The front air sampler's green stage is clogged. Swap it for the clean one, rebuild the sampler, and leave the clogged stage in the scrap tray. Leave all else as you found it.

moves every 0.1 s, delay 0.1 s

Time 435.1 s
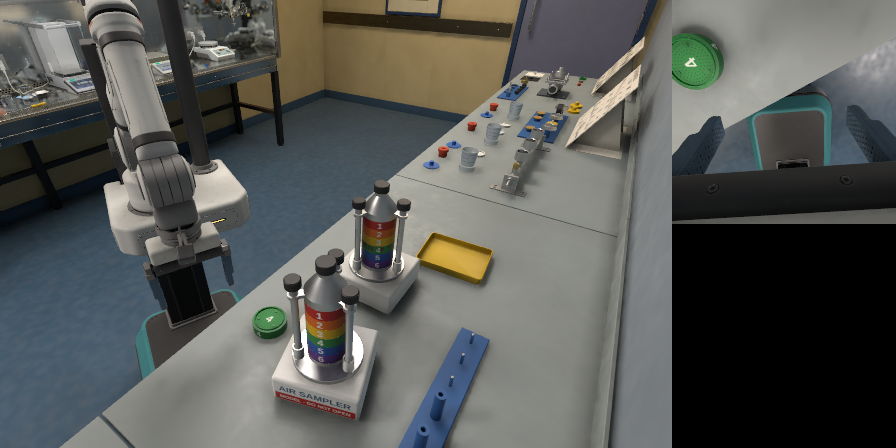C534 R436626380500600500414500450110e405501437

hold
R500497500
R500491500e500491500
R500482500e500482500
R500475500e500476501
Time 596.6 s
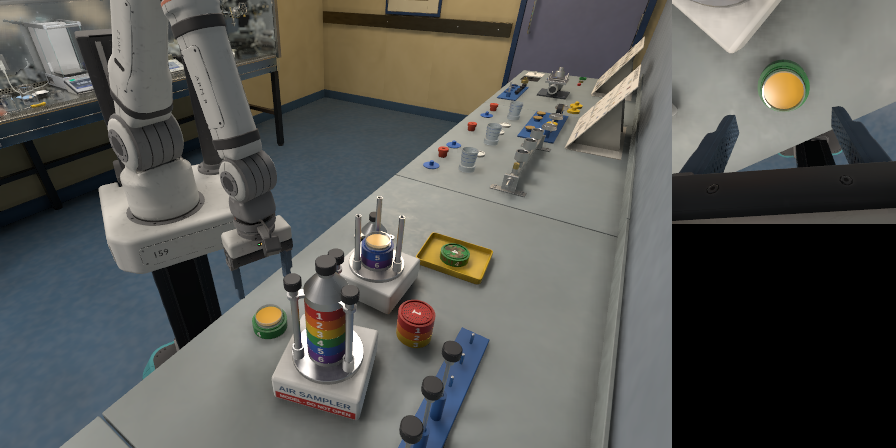C534 R467632385500600500414500449083e444485405

R500532500500502500500
R500520500
R500509500
hold
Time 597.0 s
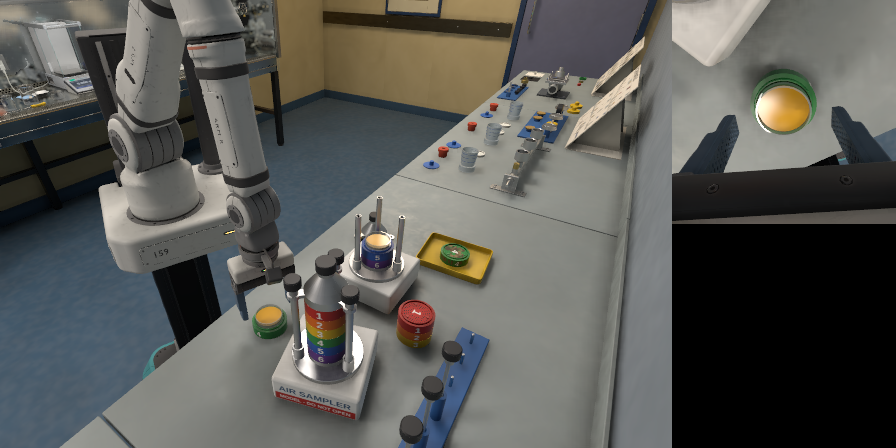C534 R467641385500600500413500450083e451492398

hold
hold
R500506500
R500514500
R500520500
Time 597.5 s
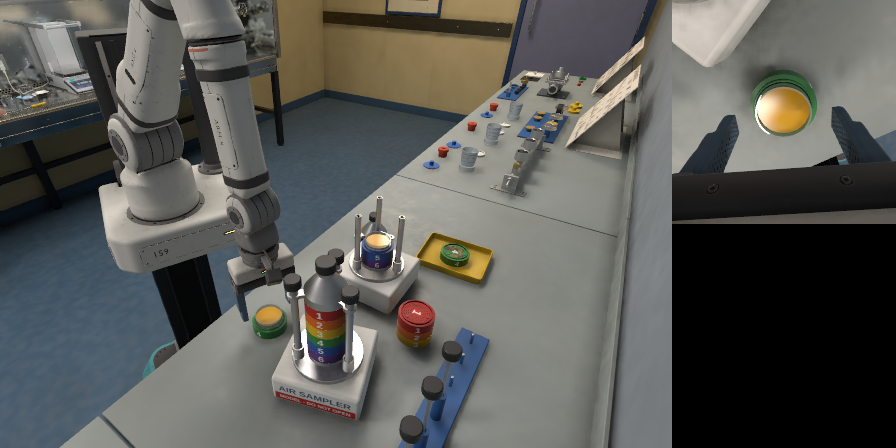C534 R466643385500600500413500450083e453494397

R500520500
R500516500
R500512500
hold
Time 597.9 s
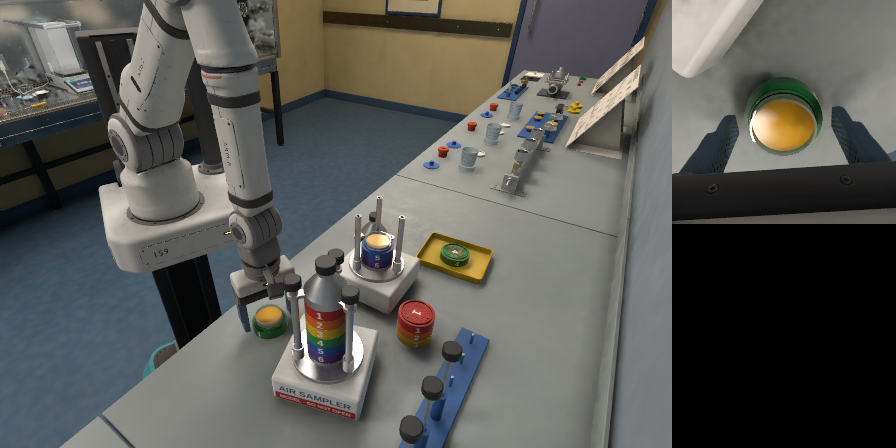C534 R467650385500600500413500450083e458500392

hold
hold
hold
hold
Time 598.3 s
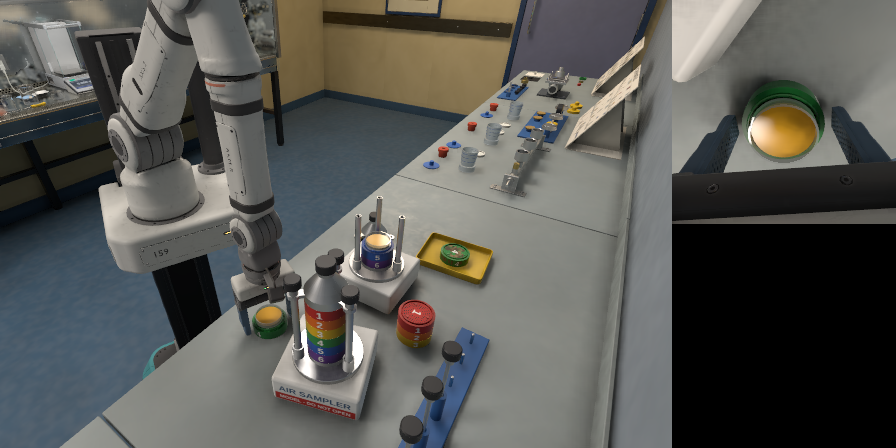C534 R467651385500600500413500450083e459500392

R500500500500500500482
hold
hold
hold
hold
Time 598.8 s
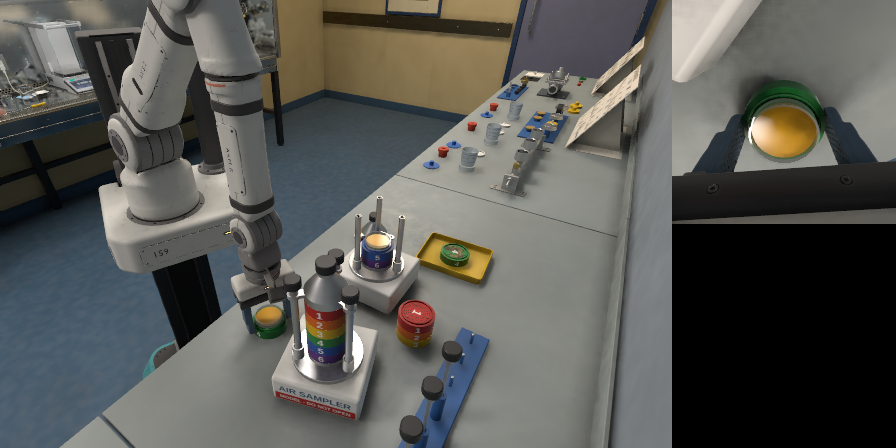C534 R467651385500600500413500450069e459500392

hold
R500493500500499500495
R501482501500498500500
R506466504500497500500
R514453508500495500500
R523446513500493500500
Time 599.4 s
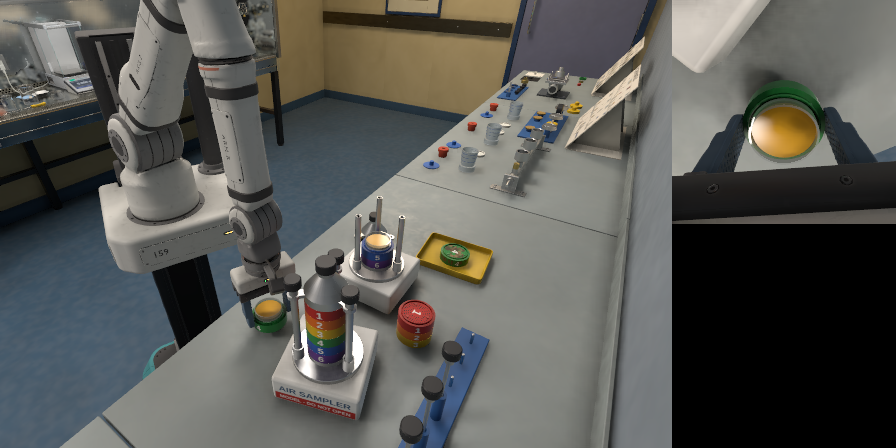C534 R468642386500600500415500447069e451491401

R530445517500493500500
R534448519500493500500
R537449520501494500500
R538450521501493500500
